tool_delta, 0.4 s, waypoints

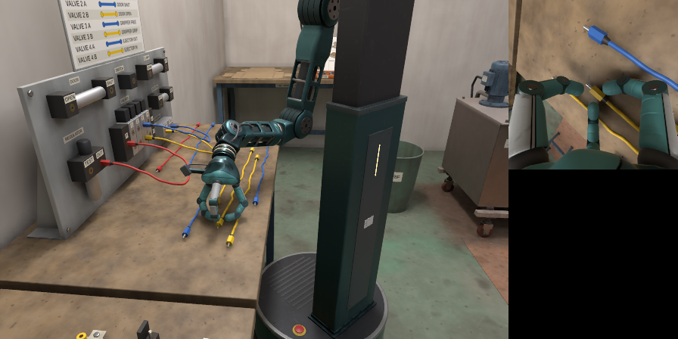R -96 475 734, -7 87 -49, 12 50 86, 32, tips 0 -24 136, 21 12 137, -21 12 136. Base. Camera 1290, -1 42 91, 100 2 0

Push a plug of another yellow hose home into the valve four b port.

R525500501500500500499t500500500i500500500m500500500 B500500500
